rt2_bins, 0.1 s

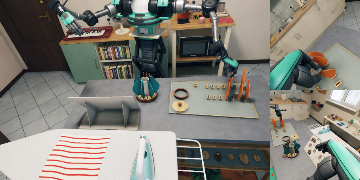R 533 -213 1339, -34 26 -90, 59 81 1, 96, tips 15 -12 123, 21 106 124, 4 106 125, -13 107 122, -28 104 102. L 308 726 998, 1 -1 -100, 14 -99 1, 5, tips 15 -32 125, 16 -61 126, 6 -43 74, -10 -40 66, -21 -39 59. Base. Camera 1414 710 1764, -65 -42 -63, -45 88 -13

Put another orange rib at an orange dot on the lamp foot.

0 128 128 128 128 128 128 0 128 128 128 128 128 128 128 128 128 128 128 128 128 128 128 128 130 128 128 127 130 242 128 128 128 128 128 128 128 128 128 128 128 128 128 128 128 128 128 128
